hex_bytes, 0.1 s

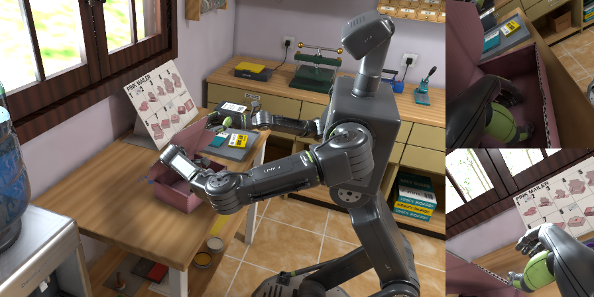R -25 656 1229, -76 33 -56, -65 -24 72, 39, tips 15 20 125, 21 74 125, 4 74 125, -13 75 122, -27 76 109. L -55 806 1054, 17 99 -2, -25 2 -97, 42, tips 17 -20 124, 21 -78 125, 4 -75 124, -12 -78 121, -27 -82 109. Base. Camera 1644, 3 52 86, 100 -5 0

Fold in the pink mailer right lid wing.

8017CA81F8008008009567FE8007F38008008008008008008008008008008008008008008008008008007FB800800800800800800800800800800800800800800800800800800
